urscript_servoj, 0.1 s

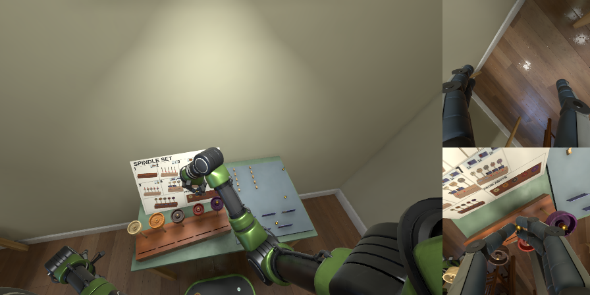R joints -28 12 114 26 -95 145, 472 42 1043, 1 -2 -100, -30 -95 1, 0, tips 0 -10 146, 12 8 147, -12 7 147. L joints 54 3 75 -6 -92 -14, 322 558 740, 30 29 -91, -71 -57 -42, 126, tips 0 75 145, 12 -74 147, -12 -74 147. Torso joints 713. Base. Head -9 49. Camera 110 -10 1716, 65 -10 -75, -15 -99 0
servoj([-0.4937, 0.2165, 1.9838, 0.4523, -1.6526, 2.5257]) # right
rq_move(255) # right
set_thumb([0.000, -0.010, 0.146]) # right
set_index([0.012, 0.008, 0.147]) # right
set_middle([-0.012, 0.007, 0.147]) # right
servoj([0.9493, 0.0523, 1.3065, -0.0985, -1.6098, -0.2405]) # left
rq_move(0) # left
set_thumb([0.000, 0.075, 0.145]) # left
set_index([0.012, -0.074, 0.147]) # left
set_middle([-0.012, -0.074, 0.147]) # left
set_torso([0.713])
set_base([0.000, 0.000, 0.0000])
set_head([-0.1517, 0.8500])

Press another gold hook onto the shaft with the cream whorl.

servoj([-0.6189, 0.2490, 1.9561, 0.3987, -1.6252, 2.6010]) # right
rq_move(254) # right
set_thumb([0.000, -0.006, 0.144]) # right
set_index([0.012, 0.005, 0.146]) # right
set_middle([-0.012, 0.004, 0.146]) # right
set_base([0.000, 0.000, 0.0001])
